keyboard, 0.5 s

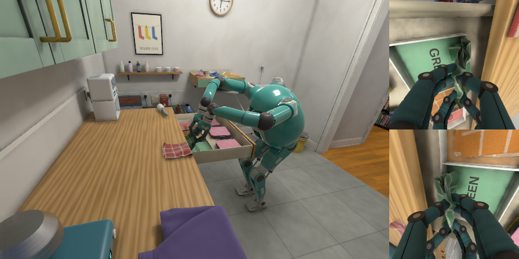R 13 569 1076, -31 92 -23, 86 37 34, 0, tips 0 -15 146, 12 0 147, -12 2 147. L 33 570 1003, -37 93 5, -92 -36 -13, 0, tips 0 11 145, 12 -3 147, -12 -4 147. Base. Camera 1433, 1 44 90, 100 -3 0

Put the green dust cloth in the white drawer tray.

R> d25 f24 w7 k1 j3 L> d25 f23 w7 j4
